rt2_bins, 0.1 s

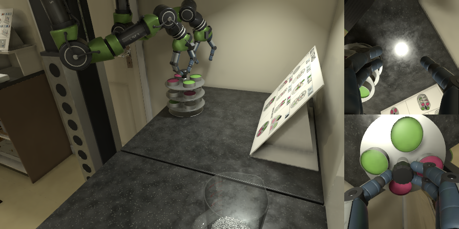R 390 107 1047, 0 1 -100, -55 -84 -1, 25, tips 0 -21 145, 12 22 146, -12 20 146. L 410 300 1045, 0 0 -100, 71 70 0, 60, tips 0 39 145, 12 -38 146, -12 -38 147. Base. Camera 771 -762 1353, -41 78 -48, 90 43 -7

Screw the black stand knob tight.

0 128 128 128 128 128 128 200 128 126 128 128 130 128 128 130 128 128 128 128 128 128 128 132 128 128 128 128 128 128 128 128 128 128 128 128
